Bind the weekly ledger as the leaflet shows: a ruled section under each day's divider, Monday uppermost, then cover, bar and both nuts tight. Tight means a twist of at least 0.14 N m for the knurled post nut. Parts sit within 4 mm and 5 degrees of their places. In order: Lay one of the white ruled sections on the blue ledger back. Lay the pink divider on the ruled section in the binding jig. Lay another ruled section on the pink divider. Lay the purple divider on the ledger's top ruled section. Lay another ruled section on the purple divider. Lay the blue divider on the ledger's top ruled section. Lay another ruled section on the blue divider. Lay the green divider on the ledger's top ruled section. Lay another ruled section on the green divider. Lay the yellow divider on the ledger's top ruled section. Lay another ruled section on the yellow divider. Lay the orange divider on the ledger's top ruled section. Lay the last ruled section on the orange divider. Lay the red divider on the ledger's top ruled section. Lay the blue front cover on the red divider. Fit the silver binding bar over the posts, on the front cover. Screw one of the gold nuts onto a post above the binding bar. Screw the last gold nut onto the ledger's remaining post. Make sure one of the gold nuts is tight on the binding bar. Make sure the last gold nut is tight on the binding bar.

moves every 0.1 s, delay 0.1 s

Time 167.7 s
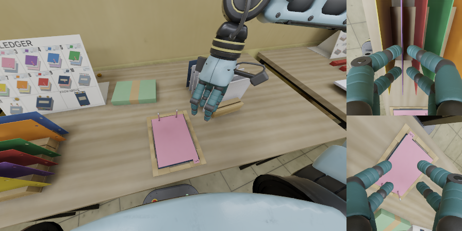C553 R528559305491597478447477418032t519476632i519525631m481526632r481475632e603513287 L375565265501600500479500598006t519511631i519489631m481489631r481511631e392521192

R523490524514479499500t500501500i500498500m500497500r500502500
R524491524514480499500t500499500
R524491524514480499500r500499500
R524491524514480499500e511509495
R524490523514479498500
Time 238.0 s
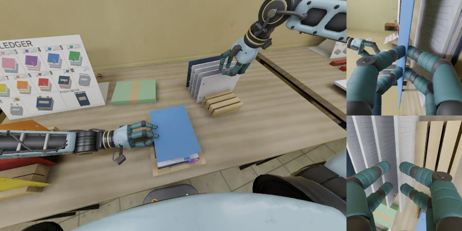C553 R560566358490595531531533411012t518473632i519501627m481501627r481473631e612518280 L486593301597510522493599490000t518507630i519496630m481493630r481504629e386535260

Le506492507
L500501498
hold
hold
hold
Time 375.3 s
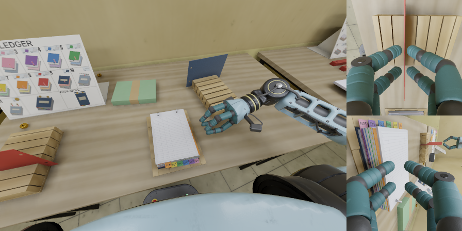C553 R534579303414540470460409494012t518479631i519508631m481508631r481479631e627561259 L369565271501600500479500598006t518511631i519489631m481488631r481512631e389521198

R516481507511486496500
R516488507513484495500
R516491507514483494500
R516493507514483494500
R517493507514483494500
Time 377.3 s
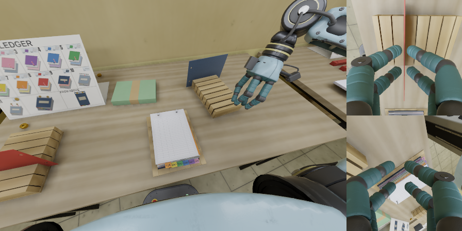C553 R561566316473590466487462409012t518479631i519508631m481508631r481479631e621528273 L369565271501600500479500598006t518511631i519489631m481488631r481512631e389521198

R517494507515482494500
R517494507514483494500
R516494507514483493500
R517493506514483493500
R517493506515483493500
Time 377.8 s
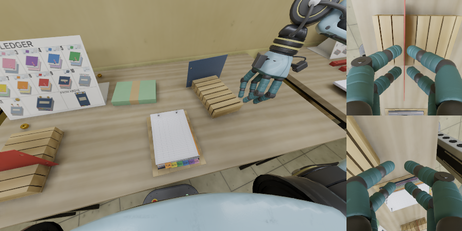C553 R568565320488597480507481402012t518479631i519508631m481508631r481479631e621529272 L369566271501600500479500598006t518511631i519489631m481488631r481512631e389521198

R517493506515483493500
R517494506514483494500
R516495506513484494500
R513496504510487495500
R510497503508491496500
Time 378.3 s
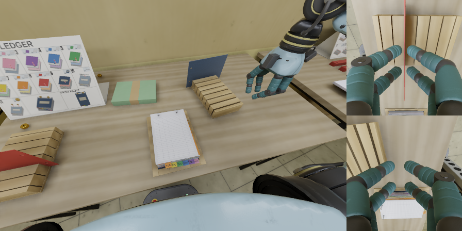C553 R574562323498600497528497404012t518479631i519508631m481508631r481479631e623532269 L369566271501600500479500598006t518511631i519489631m481488631r481512631e389521198

hold
R503499500502497499500
hold
hold
hold
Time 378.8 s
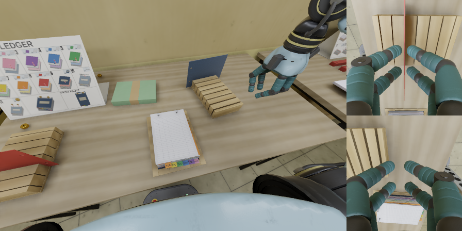C553 R576562323500600500533500406012t518479631i519508631m481508631r481479631e624533269 L369566271501600500479500598006t518511631i519489631m481488631r481512631e389521198

L501501499
L501503499
L501506499
L501509499500500501500
L500512499
L500514499
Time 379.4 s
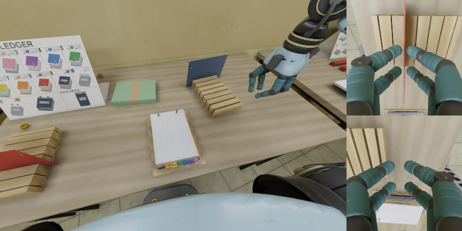C553 R576562323500600500533500406012t518479631i519508631m481508631r481479631e624533269 L369568271501600500479500598006t518511631i519489631m481488631r481512631e389521198

L500512499
L500510499
hold
hold
hold
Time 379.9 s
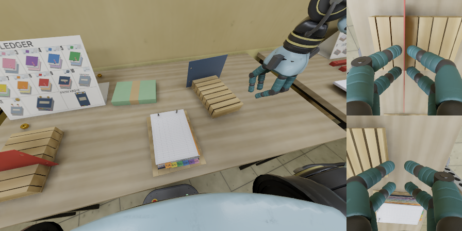C553 R576562323500600500533500406012t518479631i519508631m481508631r481479631e624533269 L369572271500600500479500598006t518511631i519489631m481488631r481512631e389521197

hold
Lt500496500i500505500m500504500r500495500
hold
Lt500495500i500505500m500504500r500495500
Lt500496500i500502500m500504500r500495500
Lt500499500i500502499m500501500r500498499
Lt500491495i500516492m500514493r500485492
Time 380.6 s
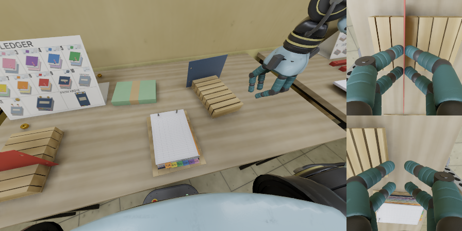C553 R576562323500600500533500406012t518479631i519508631m481508631r481479631e624533269 L369572271500600500479500598000t518506631i519493631m481493631r481506631e389521197

Lt500483489i500529482m500527483r500473482
Lt500478485i500535474m500534475r500466474
Lm500532476r500467475
Lt500479487
Lr500468476
L500497499
L501493499
L501484499
L501475499
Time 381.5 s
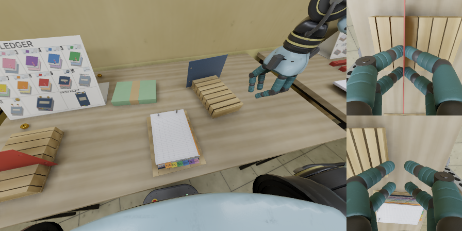C553 R576562323500600500533500406012t518479631i519508631m481508631r481479631e624533269 L369571271500600500479500598000t518505629i519494630m481494630r481505630e389521197

L504466499
L508460500
L520460503
L532462506e507485506
L546466509e512477506
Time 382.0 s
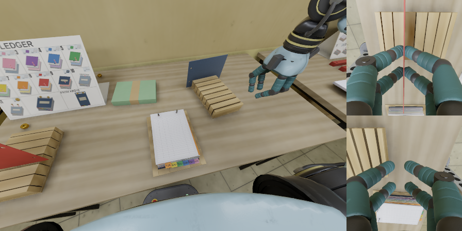C553 R576562323501600500533500406012t518479631i519508631m481508631r481479631e624532269 L374556272500600500479500598000t518505629i519494630m481494630r481505630e390518199

L556469511
L562471512
L563474513
L563478513500499498500
L563482513499499497500
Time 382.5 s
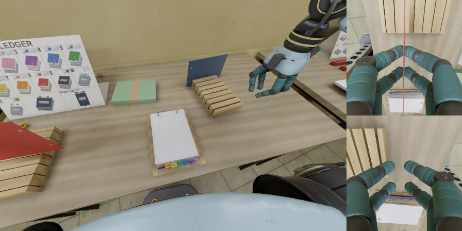C553 R576562323501600500533500406012t518479631i519508631m481508631r481479631e624532269 L396544277499600500479500598000t518505629i519494630m481494630r481505630e395508203

L565488513498498495500t500480488
L566492513498497495500e511480523
L563496513497495494500e504486528
L558498512496494492500e502489529
L547501510494491490500e498494528
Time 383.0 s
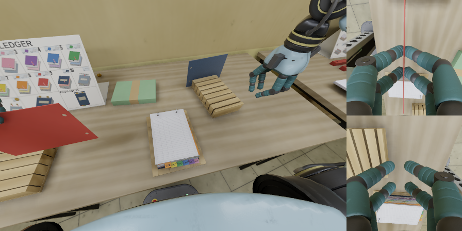C553 R576561323500600500533500406012t518479631i519508631m481508631r481479631e623532269 L421541282504600496474505597000t518505629i519494630m481494630r481505630e399499213

L537504508493490488500e495498526
L528506506492488487500
L523507505491487486500
L521508504491486486500
L521508504490486486500
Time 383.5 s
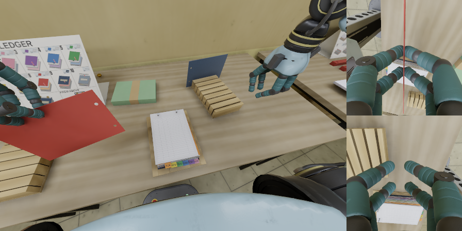C553 R576562323500600500533500406012t518479631i519508631m481508631r481479631e624532268 L434543285521597487462521590000t518505629i519494630m481494630r481505630e398498221

L521508504490486486500e502498511
L520507504490486486500
L520507504490486486500
L519507504490486486500
L519508504490486486500
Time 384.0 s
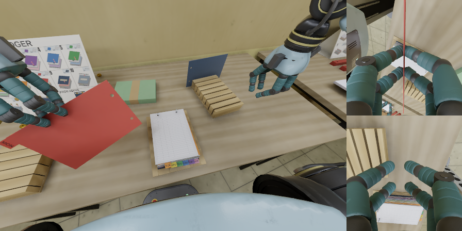C553 R576561323500600500533500406012t518479631i519508631m481508631r481479631e624532268 L443546287541589479451541577000t518505629i519494630m481494630r481505630e398498225

L519508504490486486500
L519508504491486486500
L520508504491487486500
L520507504491487486500
L519507504490487486500
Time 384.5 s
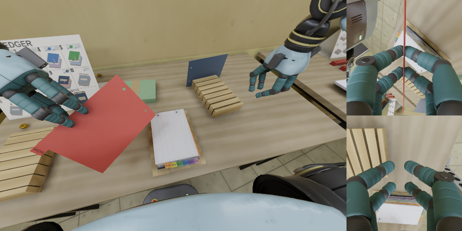C553 R576561323500600500533500406012t518479631i519508631m481508631r481479631e624532268 L452549289561576478448559561000t518505629i519494630m481494630r481505630e396500229

L519507504490486486500
L519508504490486487500
L520508504490486487500
L521508503490486487500
L521508503490486486500
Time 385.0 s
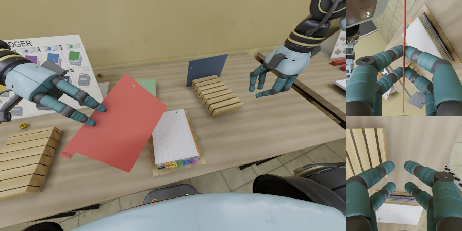C553 R576561323500600500533500406012t518479631i519508631m481508631r481479631e624532268 L460551291577561481451576542000t518505629i519494630m481494630r481505630e394503231

L520510502490486486500
L519512502490486487500
L519515502490486487500
L519518503490485488500
L520521502490485488500t501481489i500534474m500532476
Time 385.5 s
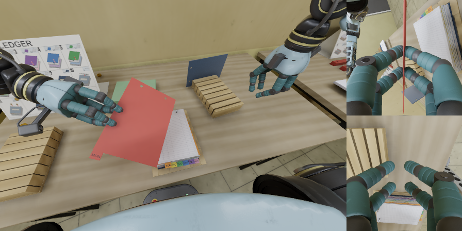C553 R576561323500600500533500406012t518479631i519508631m481508631r481479631e624532268 L469556292589544489459589521000t518505629i519494630m481494630r481505630e390508233

L521523502490485488500
L521523502490485488500
L521523502490485488500
L521523502490485489500
L521523502490485489500
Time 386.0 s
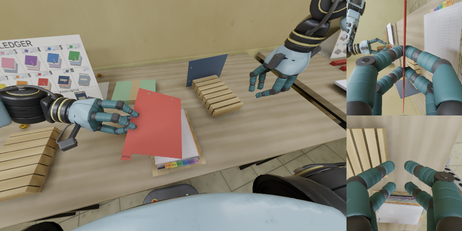C553 R576561323500600500533500406012t518479631i519508631m481508631r481479631e624532268 L478565294596528503472596501000t519505629i519494630m481494630r481505630e385516237

L521523501490486489500
L520523501491486488500
L518524501491487488500
L514526501493489489500
L510528501495491490500e494538516
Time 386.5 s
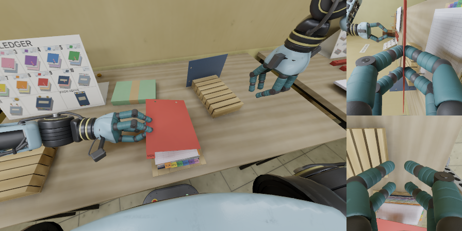C553 R576561323500600500533500406012t518479631i519508631m481508631r481479631e624532268 L486574295598513517490598484000t519505629i519494630m481494630r481505630e380531243

L506525501498494492500
L503520500500497493500
L501512499e501510509
hold
hold
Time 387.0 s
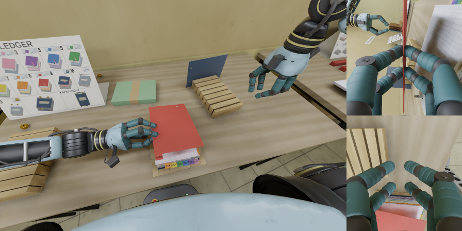C553 R576562323500600500533500406012t518479631i519508631m481508631r481479631e624533268 L487581296597505522499598482000t519505629i519494630m481494630r481505630e379539248

hold
hold
hold
Le505489507
Le510478514
Le516467520
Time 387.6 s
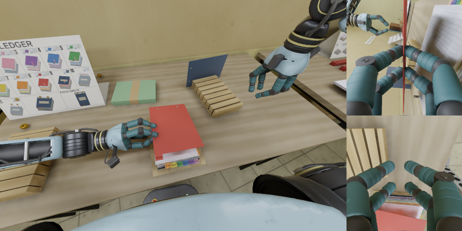C553 R576561323500600500533500406012t518479631i519508631m481508631r481479631e624532268 L487581296597505522499598482000t519505629i519494630m481494630r481505630e381536250

Le521462524
Le522465522
hold
hold
hold
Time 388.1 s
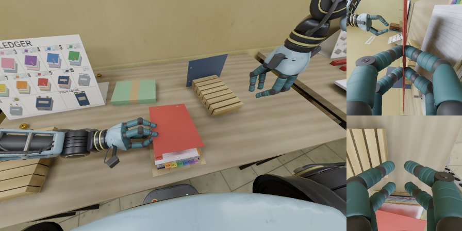C553 R576561323500600500533500406012t518479631i519508631m481508631r481479631e623532268 L487581296597505522499598483000t519505629i519494630m481494630r481505630e387525256

L499500499t499482490i500534473
hold
hold
L499504498500500499500
L499508498500500497500
L498511497500500496500
